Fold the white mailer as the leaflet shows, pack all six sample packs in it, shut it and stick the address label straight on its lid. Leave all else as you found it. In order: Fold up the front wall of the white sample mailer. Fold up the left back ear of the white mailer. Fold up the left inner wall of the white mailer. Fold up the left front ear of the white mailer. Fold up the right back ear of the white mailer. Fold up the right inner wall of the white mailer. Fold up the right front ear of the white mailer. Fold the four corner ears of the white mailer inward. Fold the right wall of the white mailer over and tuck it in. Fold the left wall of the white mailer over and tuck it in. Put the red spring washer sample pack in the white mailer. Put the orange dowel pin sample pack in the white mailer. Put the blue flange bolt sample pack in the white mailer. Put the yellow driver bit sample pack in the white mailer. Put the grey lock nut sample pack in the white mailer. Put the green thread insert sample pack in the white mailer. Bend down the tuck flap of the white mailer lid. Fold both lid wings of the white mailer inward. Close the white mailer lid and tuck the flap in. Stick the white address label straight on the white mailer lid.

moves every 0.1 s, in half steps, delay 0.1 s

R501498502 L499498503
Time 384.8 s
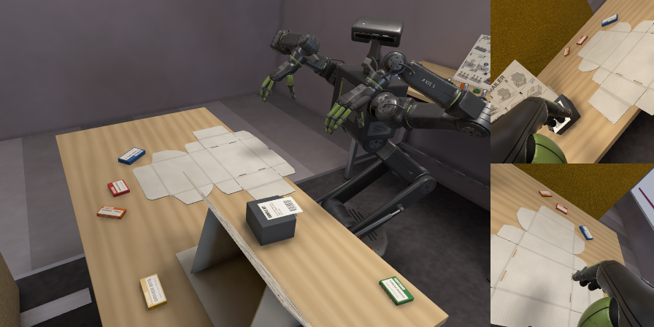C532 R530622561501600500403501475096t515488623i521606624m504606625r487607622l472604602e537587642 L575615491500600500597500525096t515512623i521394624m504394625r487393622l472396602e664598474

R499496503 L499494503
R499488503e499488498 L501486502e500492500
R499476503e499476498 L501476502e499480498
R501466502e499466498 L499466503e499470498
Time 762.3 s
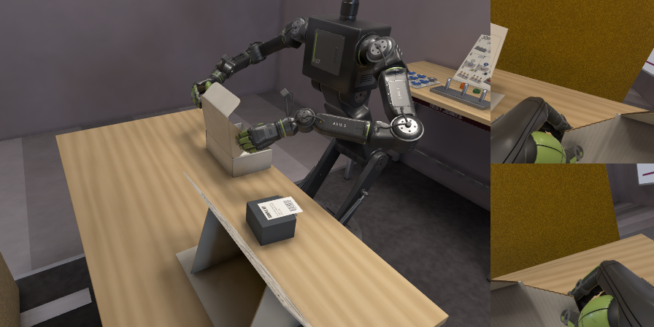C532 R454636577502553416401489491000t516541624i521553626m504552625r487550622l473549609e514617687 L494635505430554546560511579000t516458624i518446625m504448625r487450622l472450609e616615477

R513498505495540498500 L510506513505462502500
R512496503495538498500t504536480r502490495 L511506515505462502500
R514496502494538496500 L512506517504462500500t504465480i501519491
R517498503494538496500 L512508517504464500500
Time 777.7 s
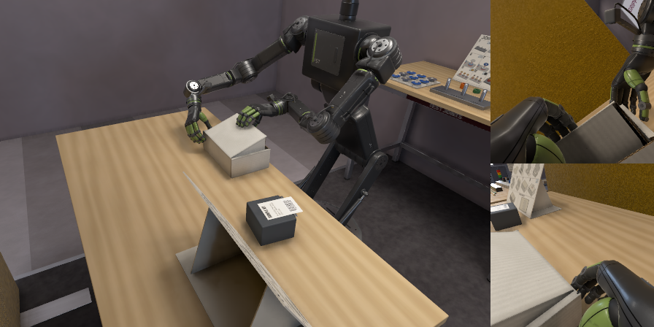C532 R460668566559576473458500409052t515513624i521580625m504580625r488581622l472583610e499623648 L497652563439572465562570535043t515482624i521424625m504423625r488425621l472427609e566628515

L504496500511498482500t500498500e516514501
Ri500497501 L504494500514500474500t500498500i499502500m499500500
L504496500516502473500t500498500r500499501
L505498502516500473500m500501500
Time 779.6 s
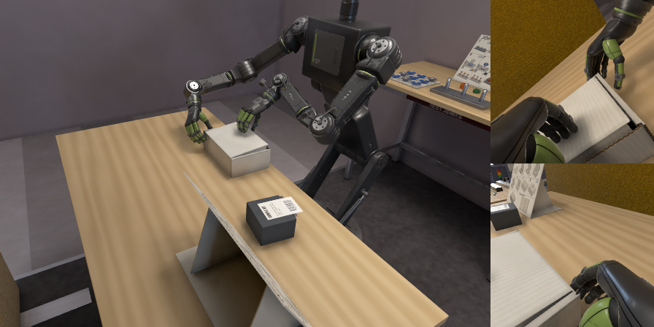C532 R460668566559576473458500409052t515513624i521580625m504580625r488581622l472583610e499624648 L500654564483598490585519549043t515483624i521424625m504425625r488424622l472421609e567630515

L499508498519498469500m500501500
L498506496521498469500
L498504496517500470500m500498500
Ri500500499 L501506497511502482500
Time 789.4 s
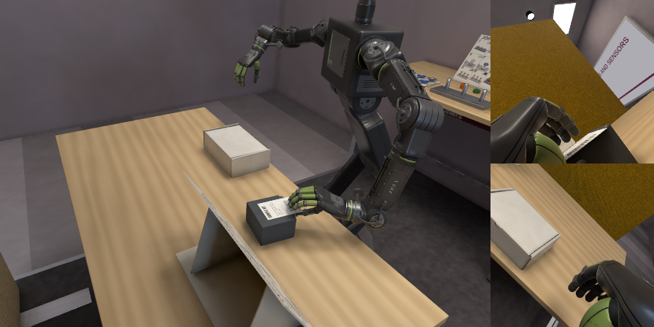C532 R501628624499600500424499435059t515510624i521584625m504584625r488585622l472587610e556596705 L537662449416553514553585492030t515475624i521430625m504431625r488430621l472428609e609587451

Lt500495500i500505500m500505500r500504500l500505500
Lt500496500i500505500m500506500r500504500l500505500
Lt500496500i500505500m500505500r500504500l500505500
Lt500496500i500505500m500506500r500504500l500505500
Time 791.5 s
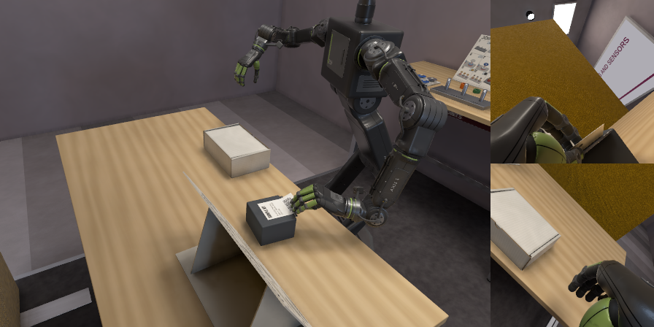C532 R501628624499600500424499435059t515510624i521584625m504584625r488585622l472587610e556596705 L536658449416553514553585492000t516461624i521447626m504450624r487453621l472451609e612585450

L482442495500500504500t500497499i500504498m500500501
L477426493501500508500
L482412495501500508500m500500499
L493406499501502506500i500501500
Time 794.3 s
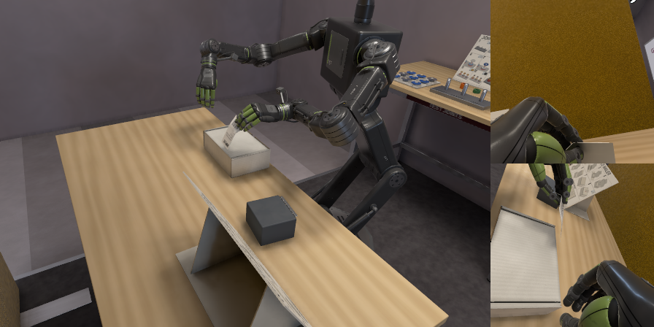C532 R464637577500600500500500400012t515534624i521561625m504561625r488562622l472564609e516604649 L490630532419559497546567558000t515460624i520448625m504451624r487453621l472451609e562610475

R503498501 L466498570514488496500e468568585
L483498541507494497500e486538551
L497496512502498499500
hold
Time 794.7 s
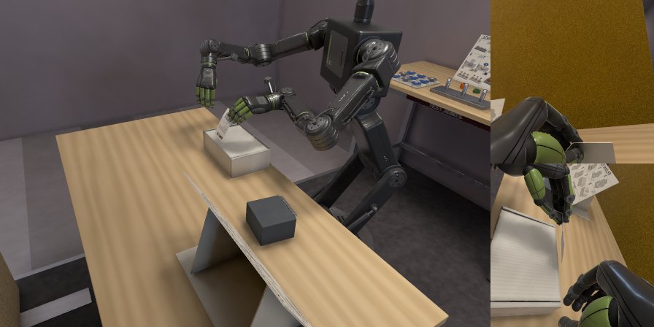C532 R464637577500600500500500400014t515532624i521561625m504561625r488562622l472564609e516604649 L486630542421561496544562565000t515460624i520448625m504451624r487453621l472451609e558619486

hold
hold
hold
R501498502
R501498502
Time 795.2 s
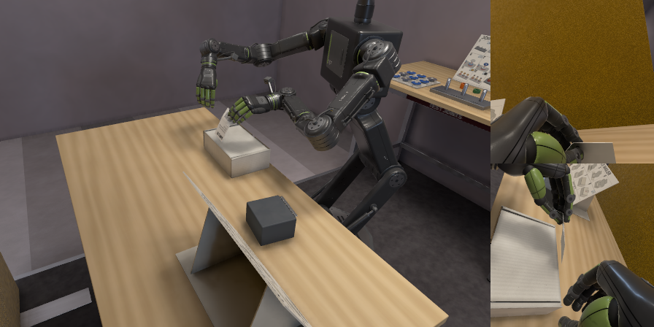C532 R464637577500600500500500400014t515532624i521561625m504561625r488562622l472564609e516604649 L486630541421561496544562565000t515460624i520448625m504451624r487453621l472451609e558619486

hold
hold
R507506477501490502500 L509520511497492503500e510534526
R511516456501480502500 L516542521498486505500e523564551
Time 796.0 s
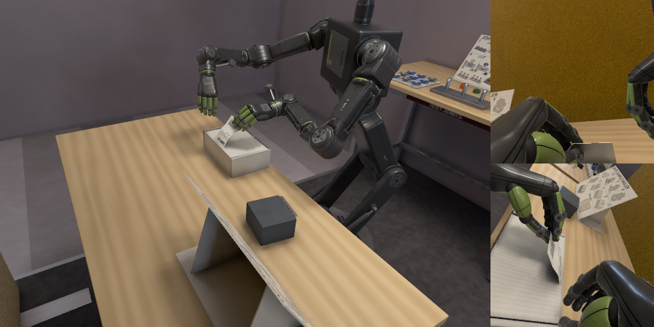C532 R467642563500600500521500402014t515532624i521561625m504561625r488562622l472564609e515603635 L492642546422562491541561568000t515461624i521448625m504451624r487453621l472451609e568634496

R519518450501478502500 L517516508e523520512
R520520451500482500500
R525522453500488500500 L501500502
R528522456
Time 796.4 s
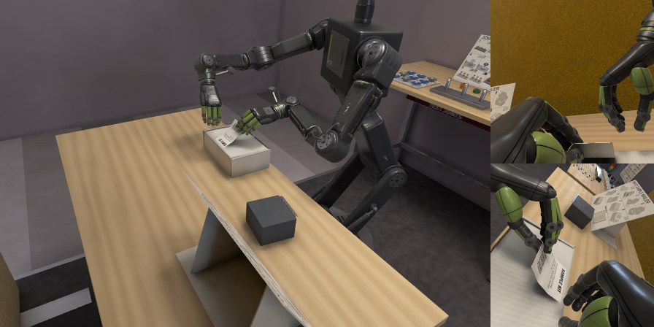C532 R471647553500600500534500406014t515532624i521561625m504561625r488562622l472564609e515601623 L494644547423563491542560569000t515461624i521448625m505451624r487453621l472451609e571637498

R532524459
R533524461
R528526470
R521526479
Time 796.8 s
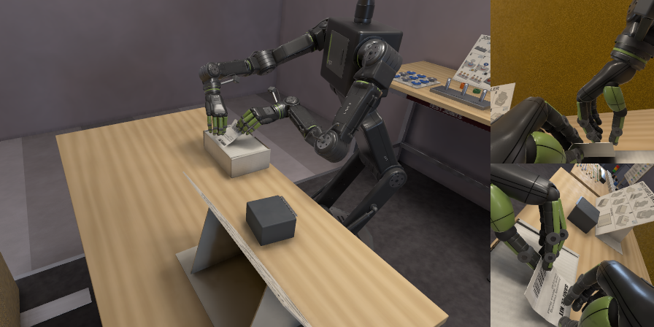C532 R477653544500600501534501406014t515532624i521561625m504561625r488562622l472564609e518605619 L494644547423563491542560569000t515461624i521448625m505451624r487453621l472451609e571637498

R515526489 Lt501498499
R511524495
R506514499498500501500
Lt500498499
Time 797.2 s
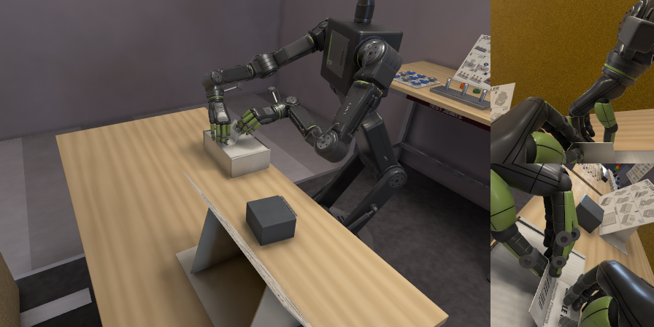C532 R479657542500600500534501406014t515532624i521560625m504561625r488562622l472564609e519607618 L494644547423563491542560569000t515461624i521448625m505451624r487453621l472451609e571637498

hold
Ri500502500
hold
R503506501
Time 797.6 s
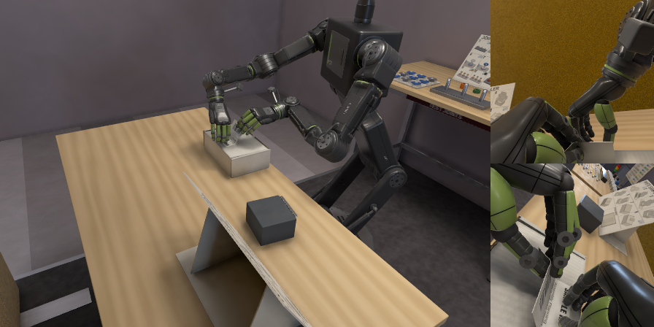C532 R479657542499600500534500406014t515532624i521561625m504561625r488562622l472564609e519607618 L494644547423563491542560569000t515461624i521448625m505451624r487453621l472451609e571637498

R503508501t499500501
R503508503t499500500m500501500
R502508504t500505499i500499500m500499500 Lt501496499i500502499
R502510504t500509497i500496499m500498499 Lt501495498
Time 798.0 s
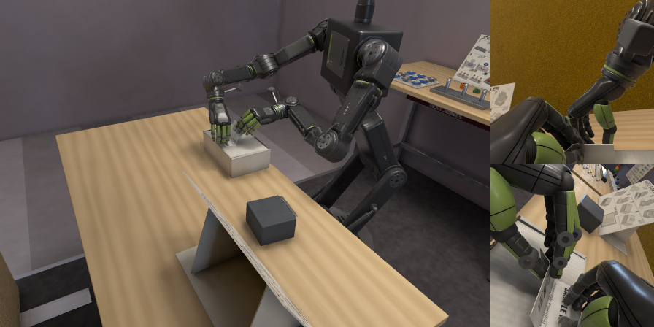C532 R479658542499600500534500406014t516533624i521561625m504562625r488562622l472564609e519607617 L494644547423563491542560569000t514462624i521449625m505451624r487453621l472451609e571637498

Rt500508498m500498500
Ri500497499 Lt502494499
R502508504t500501500
Rt500499500i500501500r500494500l500494500
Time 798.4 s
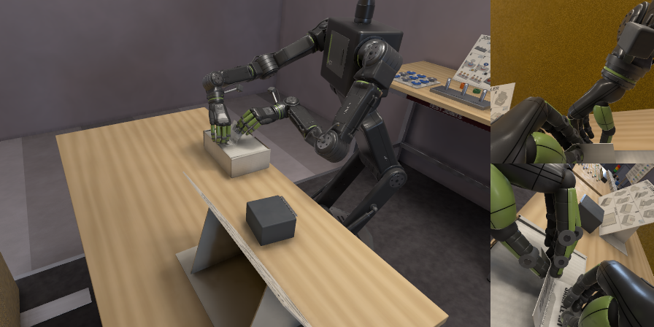C532 R479658542499600500534500406004t516539622i521558624m504560624r488562622l472564609e519608617 L494644547423563491542560569000t514461624i521449625m505450624r487453621l472451609e571637498

Rt500498501i500502501m500501500 Lt501496499
Rt500496501 Li500503500m500501500
hold
Rt499495501i500503501 Lt501497499i500502499
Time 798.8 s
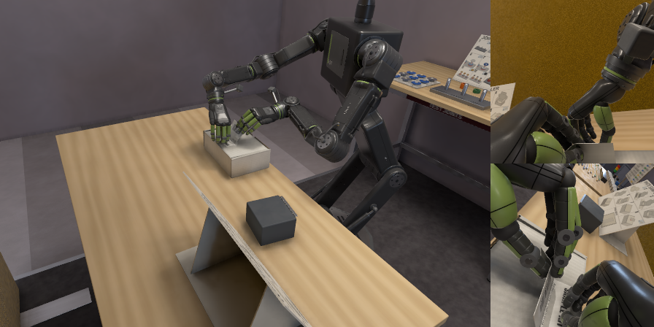C532 R479658542499600500534500406005t516539622i521557624m504560624r488556622l472558609e519608617 L494644547423563491542560569000t514461624i521449625m505450625r487453621l472451609e571637498

R503508507 Lt500499500i500500499
R507508510 Lt500501500i500498500m500499500r500499500l500499500
R510508513t500497501i500503501 L506502504496500506500t500503500i500496500m500496500r500496500l500496500e513510505
R515508513t500499501i500502501r500506500l500506500 L511508506491500515500t500505500i500494500m500494500r500494500l500495500e526520510
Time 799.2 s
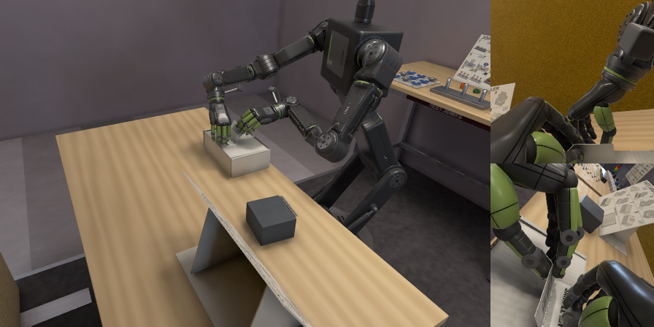C532 R479658542499600499534500406007t515538623i521558624m504561625r488556622l472558609e519609619 L494644547422562491540561568000t515462624i521447625m505449625r487452621l472450609e572638498

R519508513m500499500 L515512509489500518500t500513500i500488500m500487500r499480502l499484501e524516509
R517508514 L513514509489500520500t500513500m500488501r500484501l500488500
R514510511 L510512508489500520500t501512499
R511510510t501498501m500499500 L512510508489500518500l501495499e515512509
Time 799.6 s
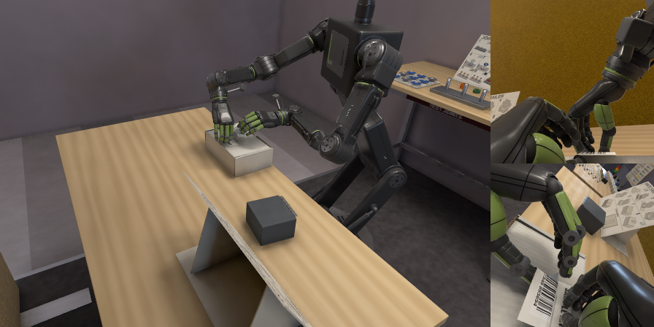C532 R482658543499600499534500406007t515538623i520558624m504562625r488562622l472564609e520611622 L496647549414549487531571563025t515475624i521436625m505436625r487434622l472436609e576640500

Rt501497501 L515498509e519514509
L518484510497500503500t500501500l500497500e519512507
R506510508t501496501i500502501 L516476510t500499501e514508507
L518474511t500498501e517510508
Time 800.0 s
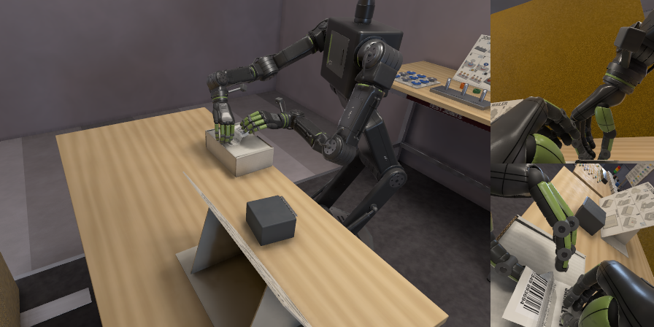C532 R482658544499600499534500406007t515538623i520558624m504561625r488562622l472564609e520611622 L499645550412544485527575560029t515479624i521435625m505435626r487434622l472432609e580643502

L529466515t500496501e523512512
L542454516502502499500t502493500e536518512
Rt497496501 L553450487507502492500t503491499e550514490
Rm500501500 L557458447511500482500t502493499
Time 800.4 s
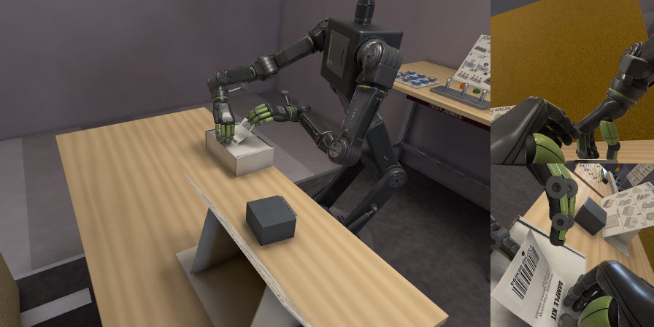C532 R483658544499600499534500406009t516536623i520559625m504560625r488562622l472564609e520611623 L507637550413547486530573562024t515474625i521435625m505435626r487434622l472432609e587646503

L556466426512500477500
L554468425512500479500e562488448
Ri501502501 L541474442510500482500e556490464
L529482463506500489500e531490472
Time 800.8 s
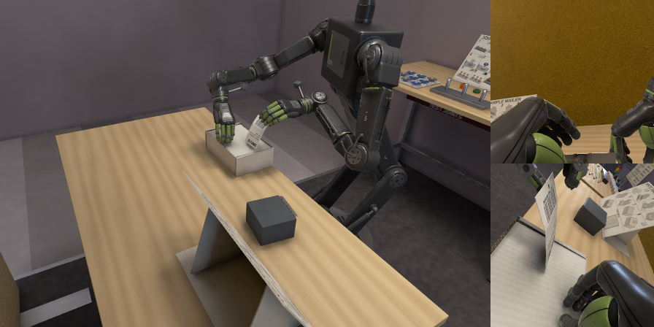C532 R483658544499600500534500406009t516535624i520558625m504561625r488562622l472564609e520611622 L518631535421561491541562568021t516471624i521435625m505435626r487434622l472432609e599644492

L516490482
Lt500501500
L501498502500498500500
Lt499501500
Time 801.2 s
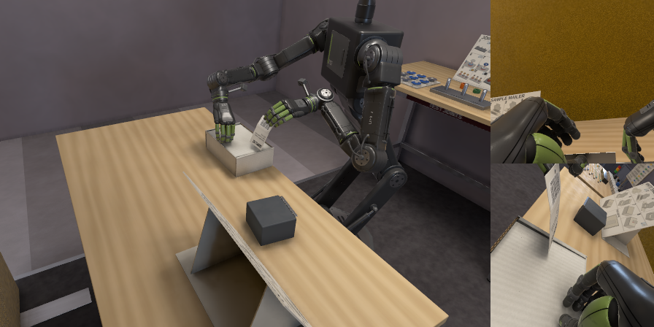C532 R483658544499600499534500406009t516535624i521558625m504561625r488562622l472564609e520611622 L520630533423563492542560568021t516471624i521435625m505435626r487434622l472432609e601643490

L499498503500500500500t499501500
Lt499501500
hold
R501504508502502499500 Li500504500m499506499r500506500l500505500
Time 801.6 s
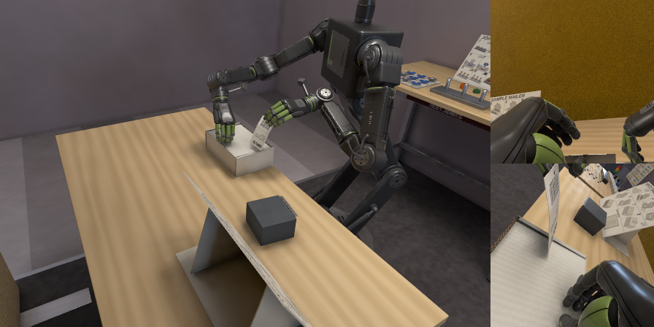C532 R483658544499600499534500406009t516535624i521558625m504561625r488562622l472564609e520611622 L520630533423563492542560569022t515472624i521435625m505435626r487434622l472432609e600643490

R496476520502508499500
R489444534500514500500i500502500 Li500504500m500505500r500506499l500505500
R478436552498516501500t500498501i500501500 L503498503i500504500m500504500r500506499l500505500
R471450571500516500500t500499500i500501500 L501498506i500504500m500504500r500506500l500505500
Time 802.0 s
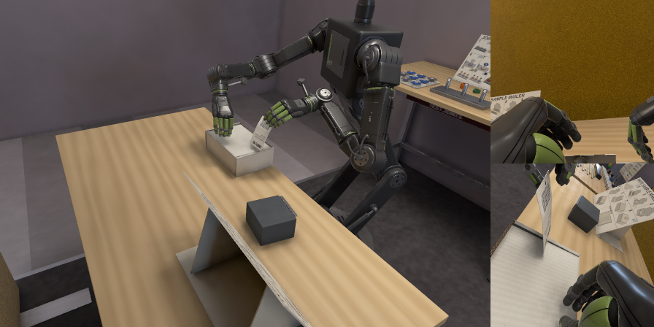C532 R480651548499600500527500404012t515533624i521560625m504561625r488562622l472564609e519611627 L520630532423563492542560569017t515473624i521439625m504441625r487440622l472438609e600643490

R468458578500516500500 L481494522498498501500i500505500m500505500l500505500
R465460578500518500500 L460488538499498503500i500505500m500505500r500505500l500505500
R463460578500518500500 L447488542497496503500i500505500m500505500r500504500l500505500
R466462575500516500500 L441492535497496503500i500505500
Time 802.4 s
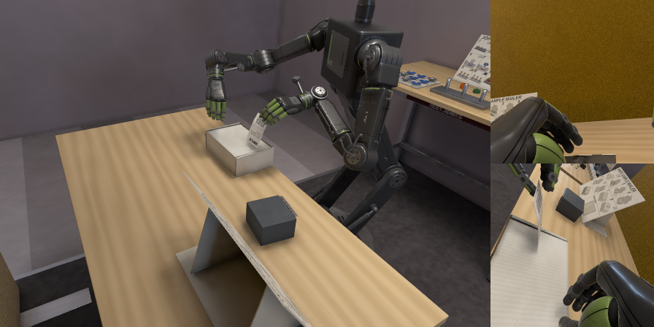C532 R472641567499600500512500401014t515533624i521561625m504561625r488562622l472564609e517608643 L512628539422562490540561569011t515473624i521446625m504448625r487448622l472445609e593646499

R474468564500512500500 L441496525497498503500t501496500i500501500m500500499r500503500l501504500
R480474549500510500500 L439500515500498504500t501493499i500501499r500503500
R490484526500506500500 L437502511500496504500e455492521
L437502511t500494499i500502499m500502500r500503500l500503500
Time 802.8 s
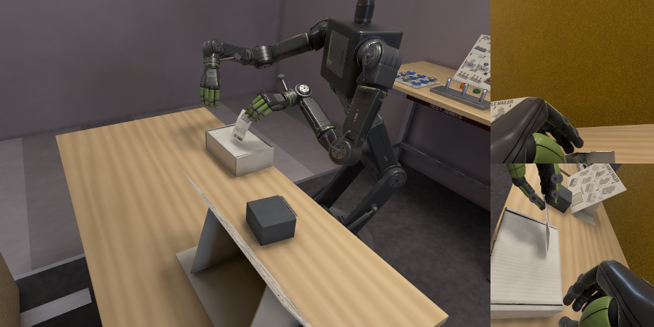C532 R467636578499600500505500400014t515533624i521561625m504561625r488562622l472564609e517606649 L498629543421560487536563569004t516467623i521448625m504448624r487451622l473449609e583645505

R502498499 L444502508497498503500t500498500i500501500
L459502506
L479500503i500501500
Lt500499500m500501500
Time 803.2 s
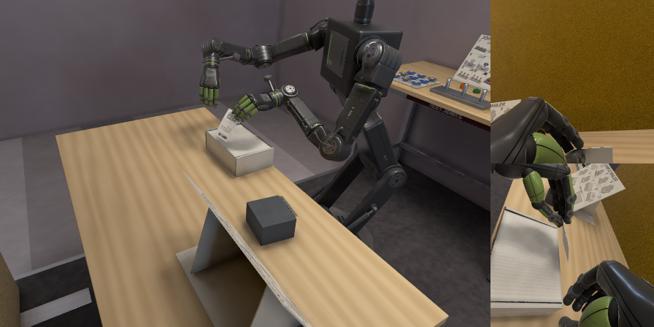C532 R467636578499600500505500400014t515533624i521561625m504561625r488562622l472564609e517606649 L489629545420558485535564568000t515465623i521449625m504450624r487453622l473451609e577644509

hold
Li500501500
Lt500499500
Lm500501500
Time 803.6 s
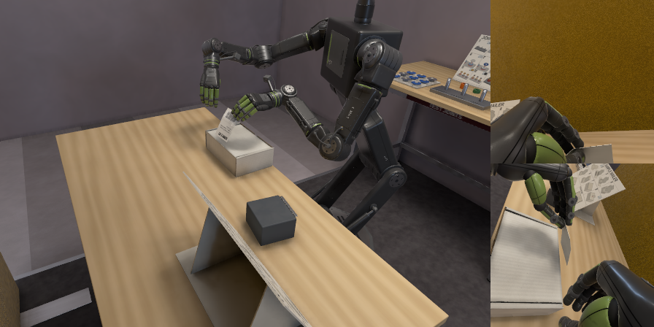C532 R467636578499600500505500400014t515533624i521561625m504561625r488562622l472564609e517606649 L489629545420558485535564568000t516464623i521451625m504451624r487453622l473451609e577644509

Lt499499500
hold
hold
hold
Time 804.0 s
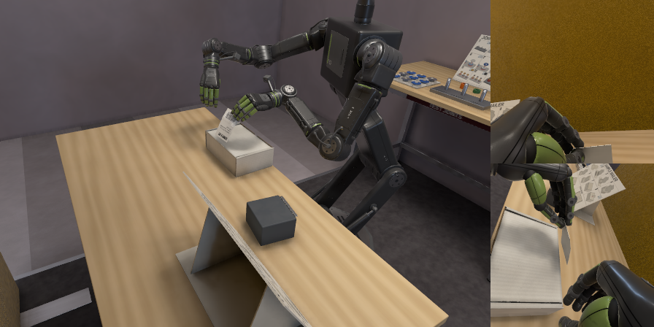C532 R467636578499600500505500400014t515533624i521561625m504561625r488562622l472564609e517606649 L489629545420558485535564568000t515464623i521451625m504452624r487453622l473451609e577644509

hold
hold
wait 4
R506508475500492500500 L511500504493514503500
R512518449500482500500 L517502508487528506500
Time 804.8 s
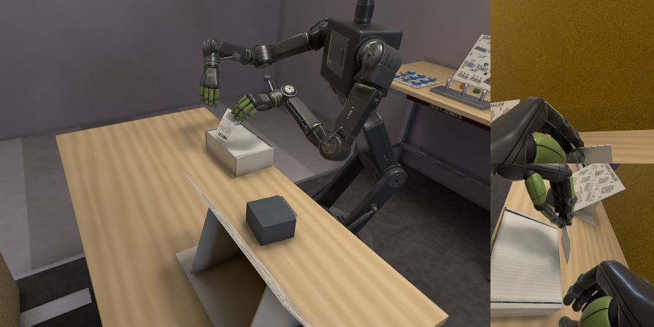C532 R467637576499600500507500400014t515533624i521561625m504561625r488562622l472564609e517606648 L489629545419557487537566565000t515464623i521451625m504452624r487453622l473451609e578644506

R515522436500478500500 L515510504491522504500
R515522436502478499500 L509518500498508501500
R514524439502478499500 L508522503
R515524442500478500500 L510522507502500499500
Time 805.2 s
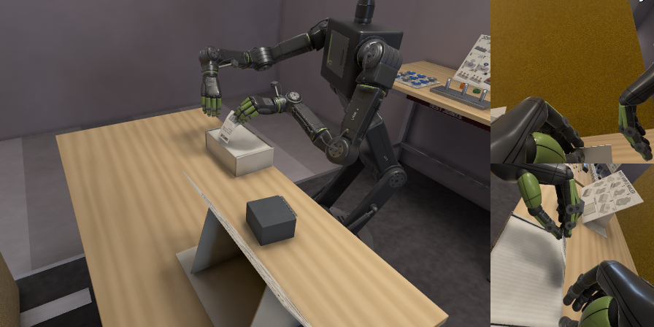C532 R470643562501600500524500403014t515533624i521561625m504561625r488562622l472564609e516605634 L491633546417556493542569559000t515464623i521451625m504452624r487453622l473451609e582644501

R522524446500482500500 L513520509
R529524447501486497500 L516518510501500497500
R533526452503490497500 L518518510
R537526455503492497500 L516516510503500497500
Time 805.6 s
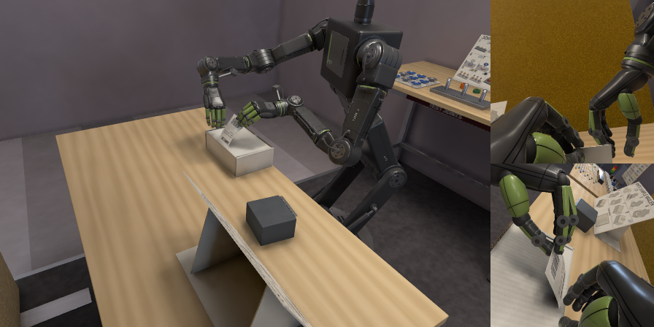C532 R475648550502600502535501406014t515533624i521561625m504561625r488562622l472564609e517604622 L494638548418557494543568560000t515464623i521451625m504452624r487453622l473451609e585645502

R535528462502494495500e508500465 L516514510503500497500e503502501
R532526470502494495500e505496473 L515514509502500495500
R524526480e502498486 L512514508502500495500
R517524490e501500497 L511512510503500497500
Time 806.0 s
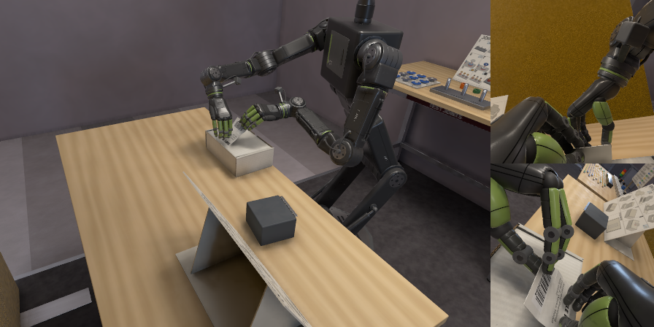C532 R482655543506600504539501408014t515533624i521561625m504561625r488562622l472564609e518604617 L497641550420560495545565561000t515464623i521451625m504452624r487453622l473451609e586646503

R508514499 L508506507
hold
hold
hold
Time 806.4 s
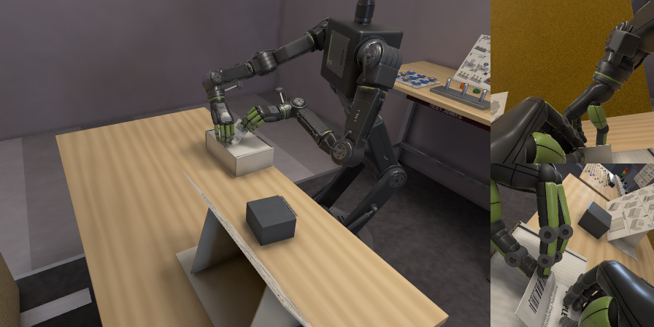C532 R482657543505600503539501408014t515533624i521561625m504561625r488562622l472564609e518604617 L498642551421561495545564562000t515464623i521451625m504452624r487453622l473451609e587646503

hold
R503502503
R506512504 L503498501
R508520503 Lt500499500
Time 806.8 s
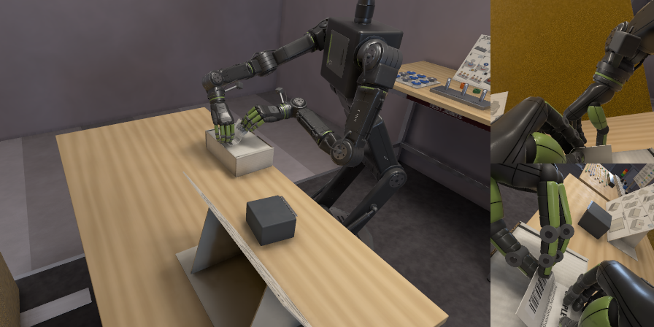C532 R483658543505600503539501408014t515532624i521561625m504561625r488562622l472564609e518605617 L498643550421561495545564562000t514465624i521451625m504452624r487453622l473451609e587646503

R506522504
Lt501498500
Rt500500501m500500501 Lt501498500
hold
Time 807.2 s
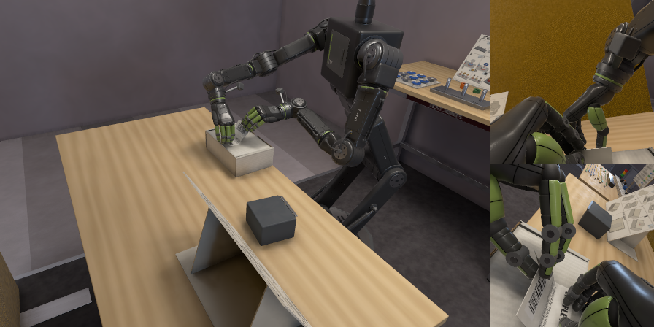C532 R483658543505600503539501408014t515532624i521560625m504561625r488562622l472564609e518605617 L498643550420560495545565561000t513465624i521451625m504452624r487453622l473451609e587646503

Ri500502501 Lt500499500
Ri500501500
Rm500501501
R504520505
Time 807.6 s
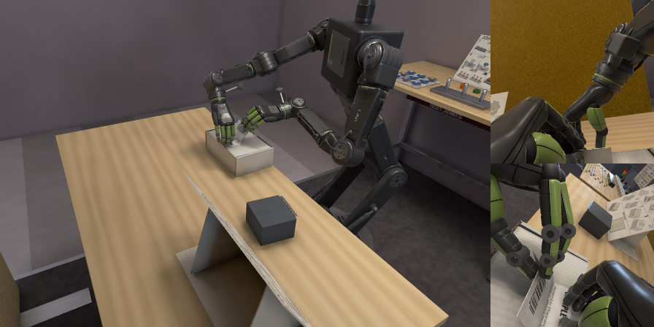C532 R483658543505600503539501408014t515532625i521561625m504561625r488562622l472564609e518605617 L498642551420560495545565561000t513465625i521451625m504452624r487453622l473451609e587646503

Rt501501500
Lt500499500
Rm500502501
hold
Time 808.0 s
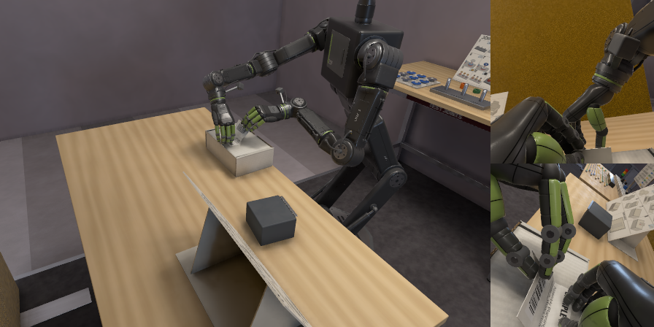C532 R483658543505600503539501408014t515532625i521562625m504561625r488562622l472564609e518605617 L498642551420560495545565561000t513465625i521451625m504452624r487453622l473451609e587646503

hold
R504506505 L505508502496500506500
R505494506500500500500m500502501 L509518505491500513500
R509486509499500503500 L511522506488500517500
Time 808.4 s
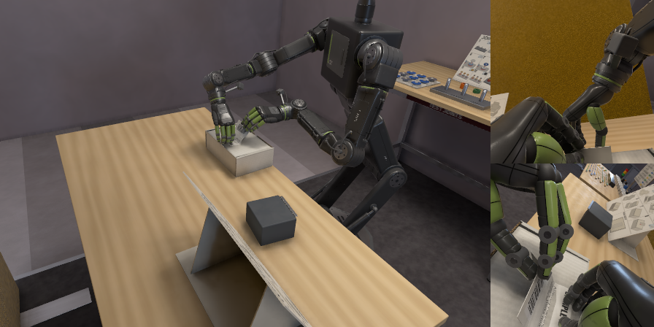C532 R483658543505600503539501408014t516533625i521562625m504562626r488562622l472564609e518605618 L499644551418557493542568559000t513465625i521450625m504452624r487453622l473451609e588646503

R513482509497500503500 L515522509489500518500
R522488514495500504500t499499500m500499500 L518522511487500519500
R527496516m500499499 L516522510487500519500
R525504517 L512518508489500518500
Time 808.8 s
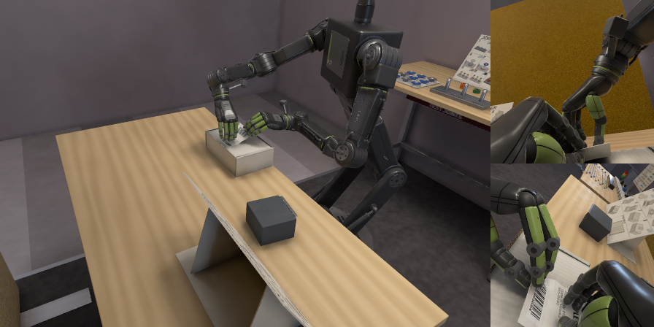C532 R487656545502600501539500408015t515532625i521562625m504562626r488562622l472564609e518609625 L501649552411544489532579553000t513465625i521451625m504452624r487453622l473451609e590647504

R519506513 L510512507491500515500
R512508508500500500500 L506506504495500509500
R506506504
hold
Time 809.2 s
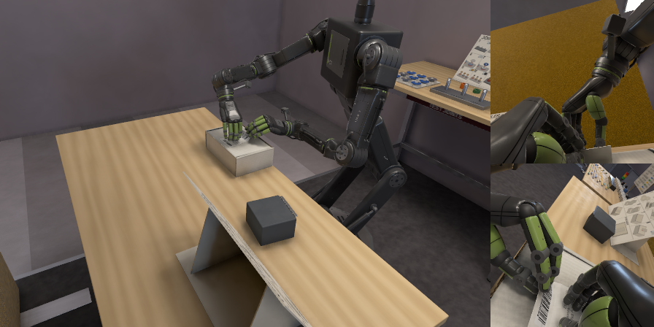C532 R489657547502600501539500408015t514532625i521562625m504561625r488562622l472564609e519611628 L502651553408536487526583549000t513465625i521451625m504451625r487453622l473451609e591647504

R503502501t501500500
hold
hold
R501500502
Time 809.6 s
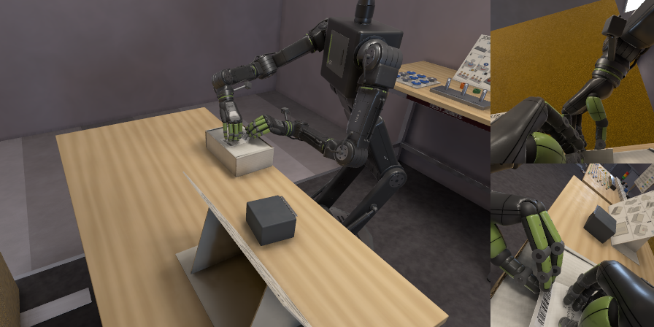C532 R489658547502600501539500408015t515532625i521561625m504561625r488562622l472564609e519611628 L502651553408536487526583549000t513465625i521451625m504451625r487453622l473451609e591647504

R500508500 Lt500499500
R501514497
R502516499499500503500
R501518502t499502500
